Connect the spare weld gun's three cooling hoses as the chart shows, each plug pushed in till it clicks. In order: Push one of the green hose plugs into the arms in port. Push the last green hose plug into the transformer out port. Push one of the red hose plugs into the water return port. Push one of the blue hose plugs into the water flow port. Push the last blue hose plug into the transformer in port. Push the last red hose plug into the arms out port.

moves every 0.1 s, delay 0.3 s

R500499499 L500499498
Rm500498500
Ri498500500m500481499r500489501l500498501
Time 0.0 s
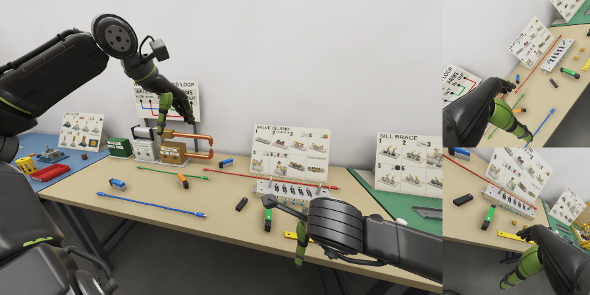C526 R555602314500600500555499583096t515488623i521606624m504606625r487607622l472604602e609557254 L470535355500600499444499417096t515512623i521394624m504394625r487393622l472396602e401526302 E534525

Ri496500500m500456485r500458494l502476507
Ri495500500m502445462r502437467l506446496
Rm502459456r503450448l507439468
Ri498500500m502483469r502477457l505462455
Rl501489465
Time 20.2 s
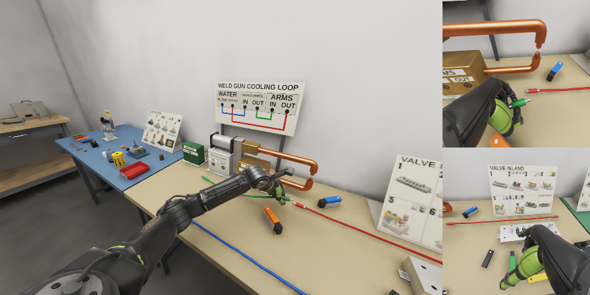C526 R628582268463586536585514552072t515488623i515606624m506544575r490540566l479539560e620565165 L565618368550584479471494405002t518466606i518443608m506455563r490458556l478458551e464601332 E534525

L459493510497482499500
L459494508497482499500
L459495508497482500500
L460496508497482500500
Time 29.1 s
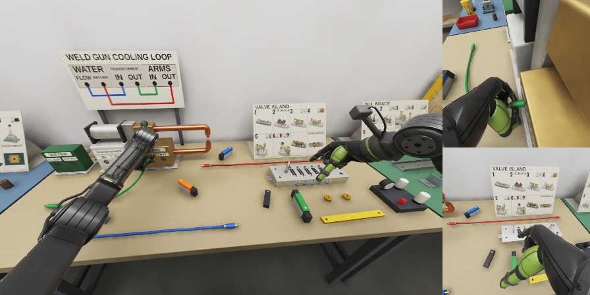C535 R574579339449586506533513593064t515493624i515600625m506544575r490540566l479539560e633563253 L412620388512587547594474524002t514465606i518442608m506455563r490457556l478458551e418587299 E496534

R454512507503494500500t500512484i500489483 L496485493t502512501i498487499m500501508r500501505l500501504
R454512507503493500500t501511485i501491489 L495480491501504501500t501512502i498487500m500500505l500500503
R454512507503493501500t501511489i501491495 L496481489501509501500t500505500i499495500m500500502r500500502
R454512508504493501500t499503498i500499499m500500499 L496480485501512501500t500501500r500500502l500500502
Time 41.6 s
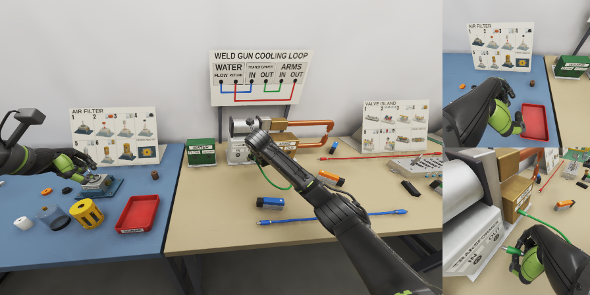C535 R539611386468586541594522528003t517534606i519558608m506545563r490542556l478542551e579593305 L412578326549586514548486413019t517477607i517430607m506457574r490460566l479461559e370576242 E496534

R503509506498510502500
R502504508499505501500
R501499507500502500500
R501498504
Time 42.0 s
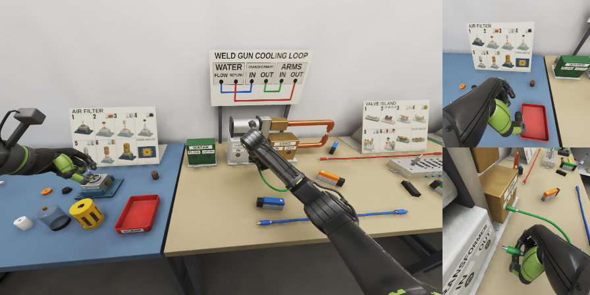C535 R542618387476588542597525503003t517534606i519558608m506545563r490542556l478542551e573593307 L412578326549586514548486413019t517477607i517430607m506457574r490460566l479461559e370576242 E496534

hold
hold
R500499500
R498500504500498500500
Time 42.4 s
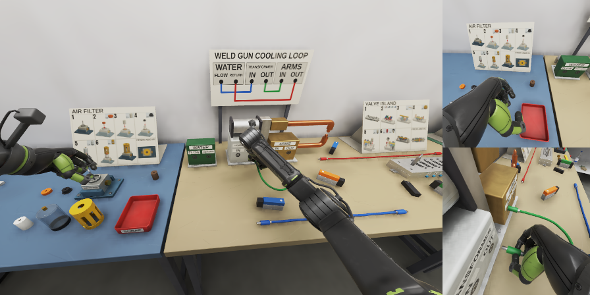C535 R542618390477588542597525500003t517534606i519558608m506545563r490542556l478542551e569592308 L412578326549586514548486413019t517477607i517430608m506457574r490460566l479461559e370576242 E496534

R495500508500496500500
R497499508
R499498506
R501499503
R501499501
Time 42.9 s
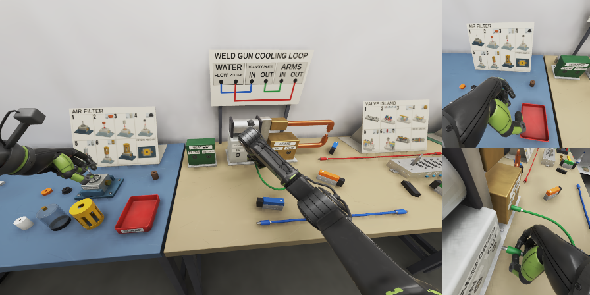C535 R540619392476588541597525503003t517534606i519558608m506545563r490542556l478542551e568591309 L412578326549586514548486413019t517477607i517430607m506457574r490460566l479461559e370576242 E496534

R501499500
hold
hold
R502499500
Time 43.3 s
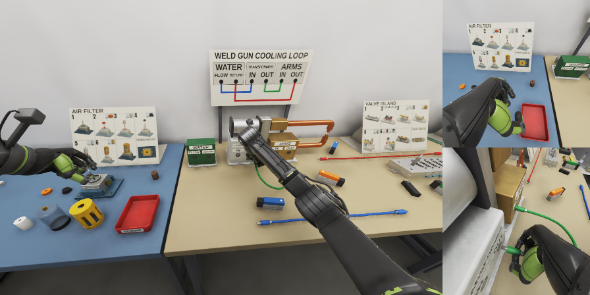C535 R540619394476588541597525503003t517534606i519558608m506545563r490542556l478542551e566590310 L412578326549586514548486413019t517477607i517430607m506457574r490460566l479461559e370576242 E496534

R502499502
R501499504
R500498504
R500498505
R501498506
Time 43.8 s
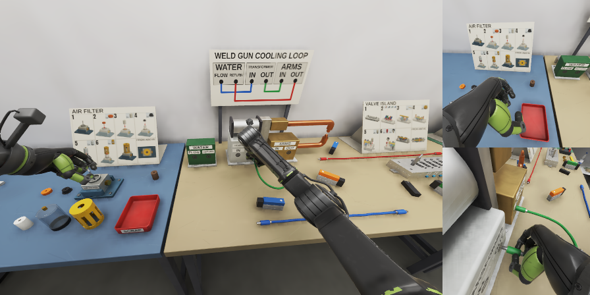C535 R540619394476588541597525503003t517534606i519558608m506545563r490542556l478542551e566589310 L412578326549586514548486413019t517477607i517430607m506457574r490460566l479461559e370576242 E496534

hold
R501499503
hold
hold
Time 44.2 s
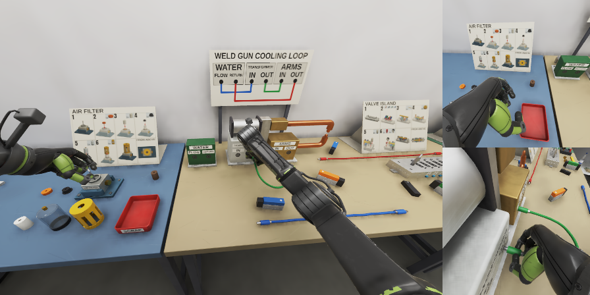C535 R540619397476588541597525503003t517534606i518558608m506545563r490542556l478542551e564588311 L412578326549586514548486413019t517477607i517430607m506457574r490460566l479461559e370576242 E496534

R501499503501501501500
R500499507501503501500
R499498510501503500500
R499497511500503500500
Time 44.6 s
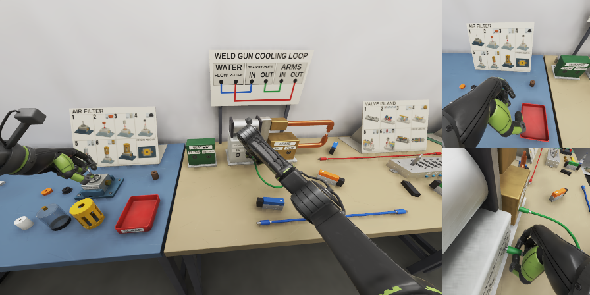C535 R540619397476588541597525503003t517534606i518558608m506545563r490542556l478542551e563587311 L412578327549586514548486413019t517477607i517430607m506457574r490460566l479461559e370576242 E496534

R500497511500503500500
R500498511501503500500
R500498509501503500500
hold
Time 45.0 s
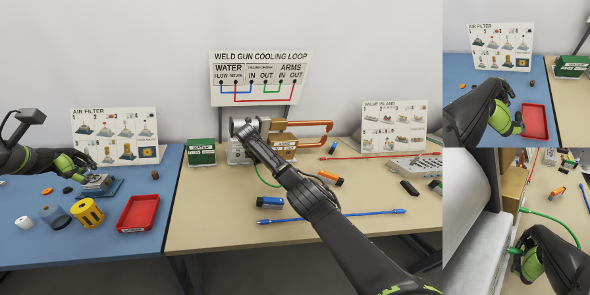C534 R539619400478588542597525499002t514535605i518559608m506545563r490542556l478542551e560585313 L412578327549586514548486413019t517477607i517430607m506457574r490460566l479461559e370576243 E496534

R500497507501501501500
hold
hold
R501498500
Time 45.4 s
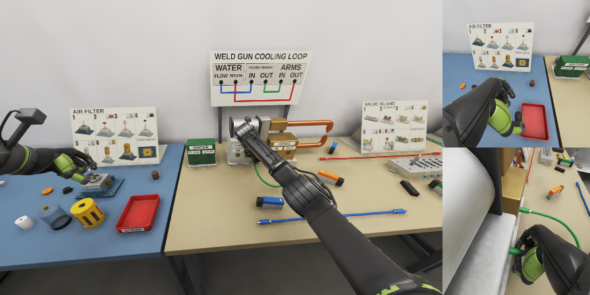C534 R539619401479588543597525495002t512535605i518559609m506545563r490542556l478542551e557583314 L412578327549586514548486413019t517477607i517430608m506457574r490460566l479461559e370576243 E496534

R502499495t506515492i503483489
R502499495t502505497i501494497
Rt498499499i499501500
Rt498497501i499504500
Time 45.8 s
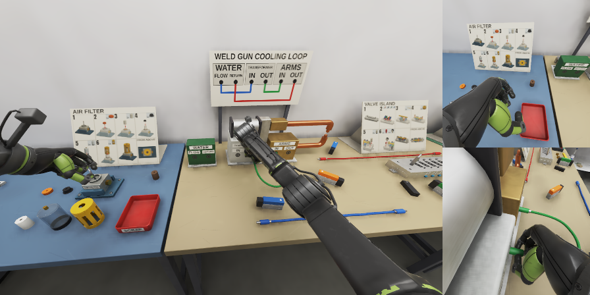C535 R539619401479587544596526495002t513535605i518559609m506545563r490542556l478542551e558584313 L412578327549586514548486413019t517477607i517430607m506457574r490460566l479461559e370576243 E496534

Rt498495501i499505500
Rt501492501i499507499m500499505r500499502l501498502
Rt504495500i499505499m500500506r500498506l501497503
Rt504498500i499502499m500500506r500500505l500499504
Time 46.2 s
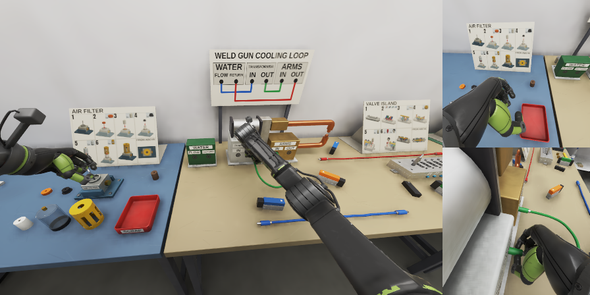C535 R540619399479587544596526495005t513533606i518561609m506545563r490542556l478542551e560585312 L412578326549586514548486413019t517477607i517430608m506457574r490460566l479461559e370576241 E496534

R501498499t503496500i500504500m500500506r500500503l500499503
R503492497m500499505r500500502
R505485494500499500500t501497500i500503500m500499504r500500502l501500502
R505485493501495499500r500500502l501500502e514498500
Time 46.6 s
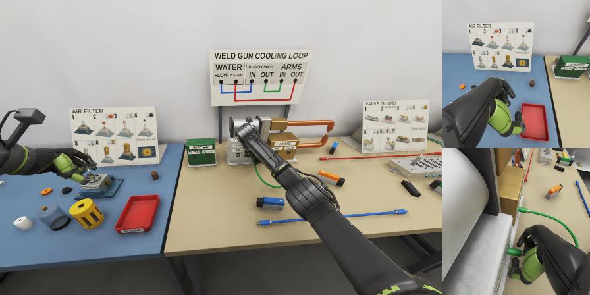C535 R540619399479587544596526495014t515527606i517567608m506545569r490541561l478539554e560585312 L412578326549586514548486413019t517477607i517430607m506457574r490460566l479461559e370576242 E496534

R504489494502491499500r500500502
R504489494502487500500r500500502l500500502
R505488493503483500500
R506487491503482499500r500499501l500500502
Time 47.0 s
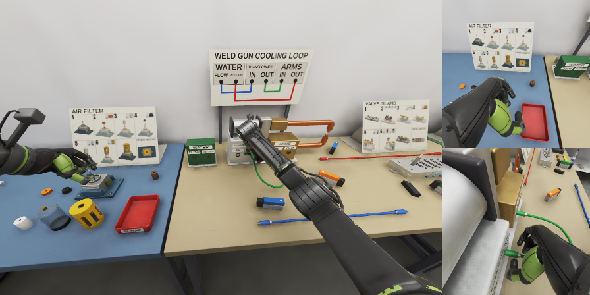C535 R541614397478587544597525498019t517523606i517571608m506544574r490541563l479539557e563585312 L412578326549586514548486413019t517477607i517430608m506457574r490460566l479461559e370576241 E496534

R507488489503481499500r500499501
R507489488503481500500
R508491488503482500500
R508492488503482500500
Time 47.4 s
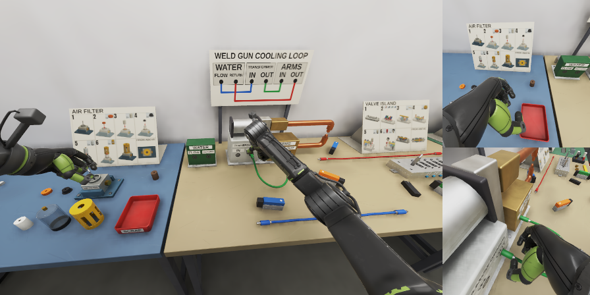C535 R542609394470586542595524521019t517523606i517571608m506544574r490541565l478539559e574588309 L412578326549586514548486413019t517477607i517430607m506457574r490460566l479461559e370576241 E496534

R509493488503482500500
R509493487504482499500
R509494487504482499500e528500484
R510494487503481500500
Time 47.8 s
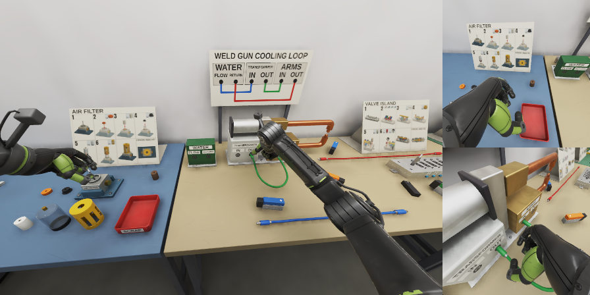C535 R545605390460584536586521547019t517523606i517571608m506544574r490540566l478539560e586591304 L412578326549586514548486413019t517477607i517430607m506457574r490460566l479461559e370576242 E496534

R510495487503482500500
R509496487503482500500
R509496486503482499500
R510496486504482499500
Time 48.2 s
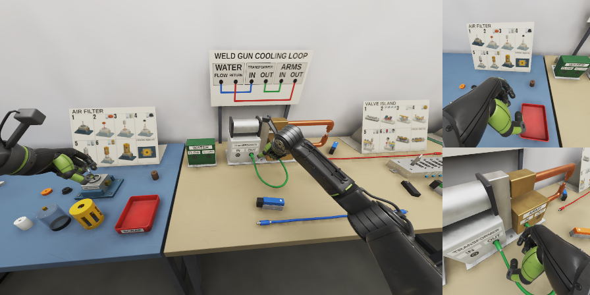C535 R548603384452583528570516570019t517523606i517571608m506544574r490540566l478539560e597591297 L412578327549586514548486413019t517477607i517430608m506457574r490460566l479461559e370576242 E496534

R510497487503481500500
R509497487503481500500
R509496487503482500500
R509497486503482500500
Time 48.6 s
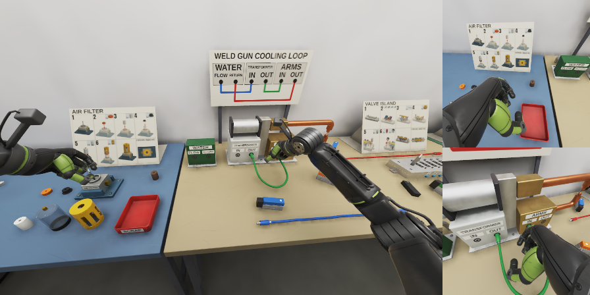C535 R552601378447582520549511587019t517523606i517571608m506544574r490540566l478539560e607591290 L412578327549586514548486413019t517477607i517430607m506457574r490460566l479461559e370576242 E496534

R509496487504482500500
R509496487504482499500
R509496487503482499500
R507497489502485500500
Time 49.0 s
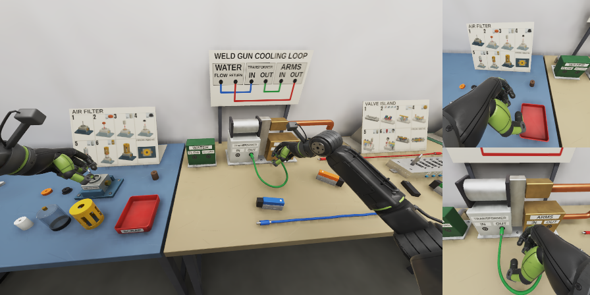C535 R555600373444582508523506597019t517523606i517571608m506544574r490540566l478539560e613590283 L412578327549586514548486413019t517477607i517430607m506457574r490460566l479461559e370576242 E496534

R505498493502490500500
R503498496501495500500
hold
hold
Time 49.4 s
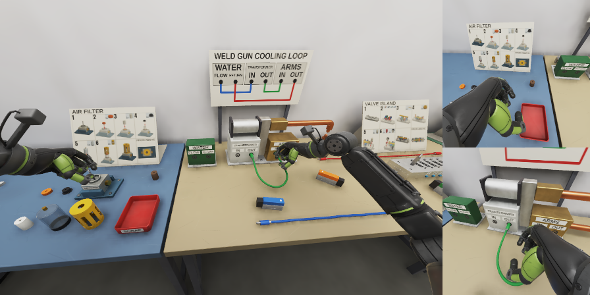C535 R559599367444583498498501600019t517523606i517571608m506544574r490540566l478539560e617588279 L412578327549586514548486413019t517477607i517430607m506457574r490460566l479461559e370576242 E496534

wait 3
R499499499
hold
R499499499
hold
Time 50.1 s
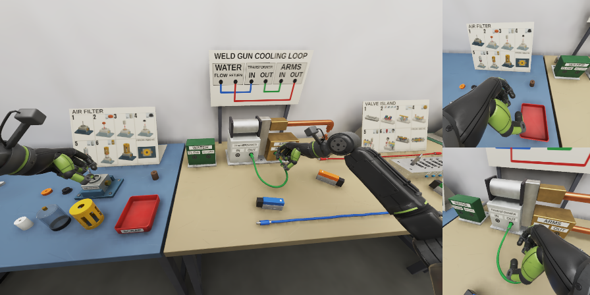C535 R559599367444583496494500600019t517523606i517571608m506544574r490540566l478539560e617588279 L412578327549586514548486413019t517477607i517430607m506457574r490460566l479461559e370576242 E496534

hold
hold
B500495500
B501486500
B502476500
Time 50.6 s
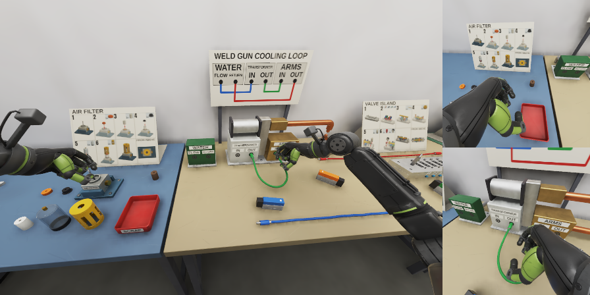C535 R559599367444583496494500600019t517523606i517571608m506544574r490540566l478539560e617588279 L412578327549586514548486413019t517477607i517430607m506457574r490460566l479461559e370576242 E496534

B502466500
B502457500
B502450500
B503444500
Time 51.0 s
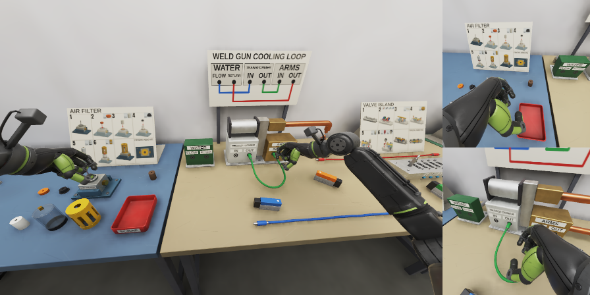C535 R560599367444583496494500600019t517523606i517571608m506544574r490540566l478539560e619588279 L413578327550586514548486413019t517477607i517430608m506457574r490460566l479461559e372576242 E496534

B503440500
B503437500
B503436500
B504437500
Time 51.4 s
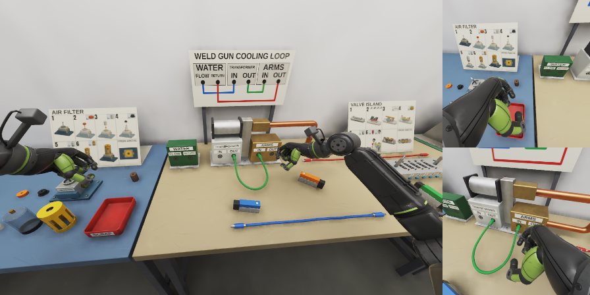C535 R560599367444583496494500600019t517523606i517571608m506544574r490540566l478539560e618588279 L412578327549586514548486413019t517477607i517430608m506457574r490460566l479461559e370576242 E496534

B504439500
B503441500
B502447500
B502454499
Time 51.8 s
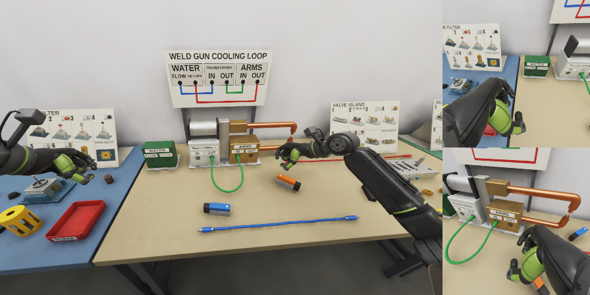C535 R559599367444583496494500600019t517523606i517571608m506544574r490540566l478539560e616588279 L412578327549586514548486413019t517477607i517430607m506457574r490460566l479461559e369576242 E496534

B502462499
B502471500
B501481501
B501490500
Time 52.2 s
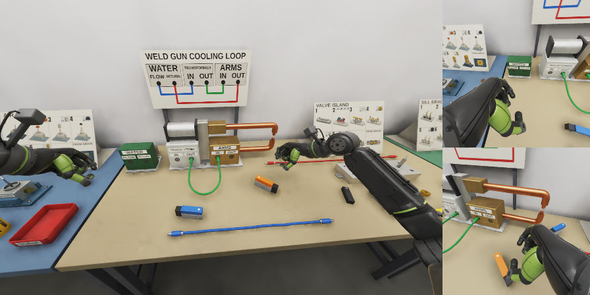C535 R559599366444583496494500600019t517523606i517571608m506544574r490540566l478539560e616588279 L411578327549586514548486413019t517477607i517430607m506457574r490460566l479461559e368576242 E496534

hold
hold
hold
hold
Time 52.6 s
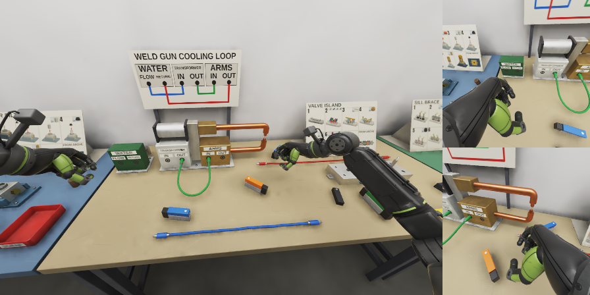C535 R558599366444583496494500600019t517523606i517571608m506544574r490540566l478539560e616588279 L411578327549586514548486413019t517477607i517430607m506457574r490460566l479461559e368576241 E496534

hold
R500503511500502500500
R497507524500505500500
R495511536500507500500
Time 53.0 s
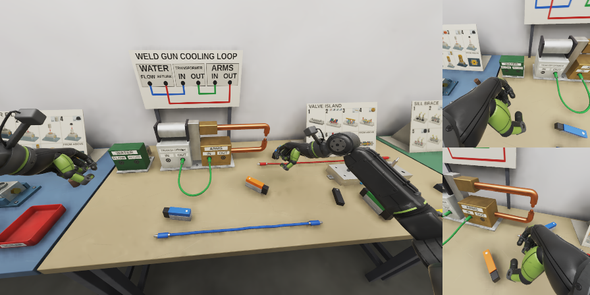C535 R559599366444583496494500600019t517523606i517571608m506544574r490540566l478539560e617588279 L412578327549586514548486413019t517477607i517430607m506457574r490460566l479461559e370576242 E496534

R495513543501508500500
R495516545501509500500
R495520543501509500500
R496529535501509500500
